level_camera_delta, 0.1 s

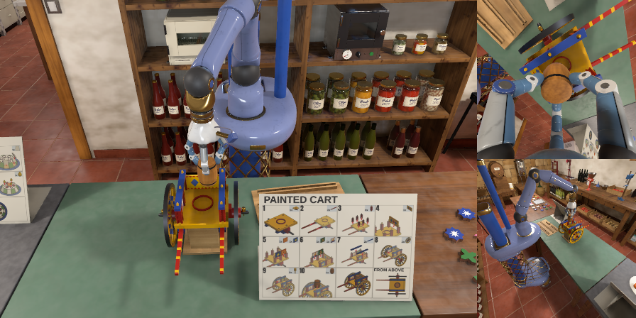R -103 638 834, 1 100 0, -86 0 -51, 47, tips 0 -31 146, 27 15 146, -28 17 146. Base. Camera 937, -1 60 80, 100 2 0

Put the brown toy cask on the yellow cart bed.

R479542494499498500485t500515495i480489491m520489491 B500500500
